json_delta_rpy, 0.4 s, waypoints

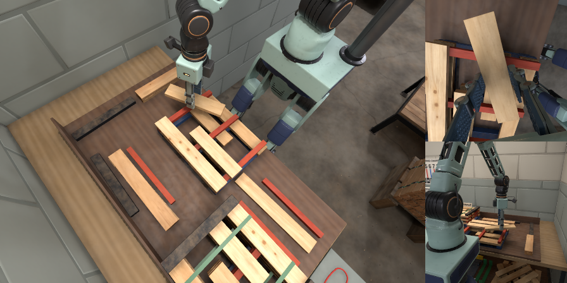R 404 -120 957, -1 0 -100, -90 -43 1, 44. Base. Camera 686 197 1535, -34 -25 -91, -73 68 8

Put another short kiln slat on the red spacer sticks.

{"arm": {"position": {"x": -4.1, "y": 44.8, "z": -12.6}, "rotation": {"roll": -0.1, "pitch": 0.0, "yaw": -16.8}, "grip": 0.25}, "base": {"forward": -0.2, "left": 0.0, "turn_left": 0.0}}
